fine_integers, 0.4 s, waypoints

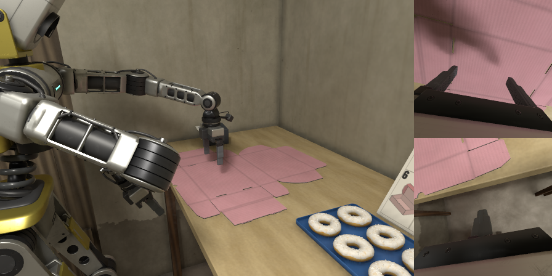R 325 -91 6, 50 0 -87, -1 -100 0, 0. L 571 110 62, 0 0 -100, 7 -100 0, 110. Base. Camera 238 -848 477, 29 90 -32, 94 -33 -5
32545,-9076,634,30314,-78,8142,0,57068,10997,6168,31369,1163,-33,11000,0,0,0

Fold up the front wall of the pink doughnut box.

32583,-9138,628,30302,-65,8132,0,57151,10987,4178,31372,1171,9,11000,2,2,-1
